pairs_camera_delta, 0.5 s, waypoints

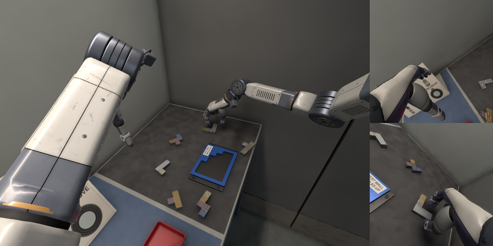R 149 -3 944, 7 80 60, -95 -14 29, 40, tips 15 20 124, 24 75 125, 6 75 125, -10 40 67, -21 39 59. L -180 31 459, 6 79 60, 89 23 -40, 96, tips 15 12 123, 21 -106 124, 4 -106 125, -13 -107 122, -28 -104 102. Base. Camera 1481, -6 -79 -60

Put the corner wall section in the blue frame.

R: position x=+0 y=+2 z=+1 rotation rx=+0.3 ry=+0.0 rz=+0.0 grip=+1 thumb thumb_x=+0 thumb_y=+0 thumb_z=+0 index index_x=+0 index_y=-1 index_z=+0 middle middle_x=+0 middle_y=+0 middle_z=+1 ring ring_x=+0 ring_y=+0 ring_z=+0 little little_x=+0 little_y=+0 little_z=+0 | L: position x=+0 y=+0 z=+0 | base forward=+0 left=+0 turn_left=+0.0
